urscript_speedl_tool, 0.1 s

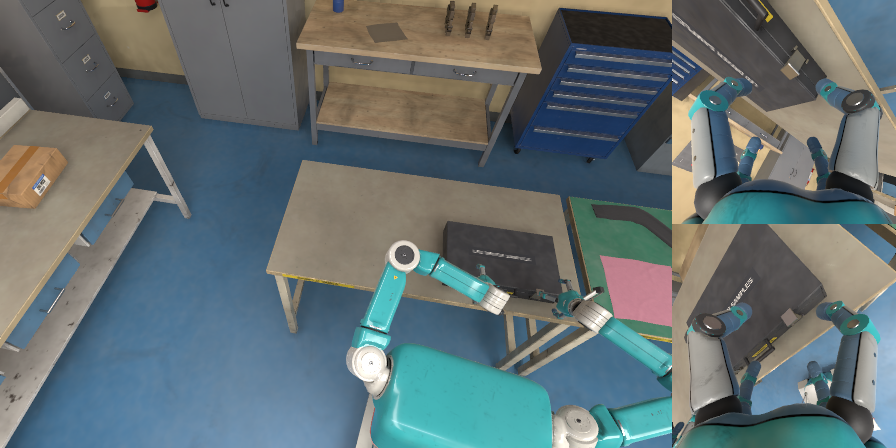R 766 1177 535, 12 76 64, -14 65 -74, 90, tips 0 -52 123, 52 0 123, 0 52 123, -52 0 124. L 494 1175 588, 13 76 64, -14 65 -74, 89, tips 0 52 123, 51 0 123, 0 -51 123, -51 0 123. Base. Camera 1360, 0 82 58, 100 -1 0

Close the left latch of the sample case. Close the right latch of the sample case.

speedl(in_tool([0.015, -0.001, -0.071, -0.22, 0.08, 0.04]), a=5) # right
rq_move(72) # right
set_thumb([0.000, 0.000, 0.000]) # right
set_index([0.000, 0.000, 0.000]) # right
set_middle([0.000, 0.000, 0.000]) # right
set_ring([0.000, 0.000, 0.000]) # right
speedl(in_tool([-0.003, -0.001, -0.054, -0.22, 0.01, -0.01]), a=5) # left
rq_move(73) # left
set_thumb([0.000, 0.000, 0.000]) # left
set_index([0.000, 0.000, 0.000]) # left
set_middle([0.000, 0.000, 0.000]) # left
set_ring([0.000, 0.000, 0.000]) # left
set_base([0.000, 0.000, 0.00])
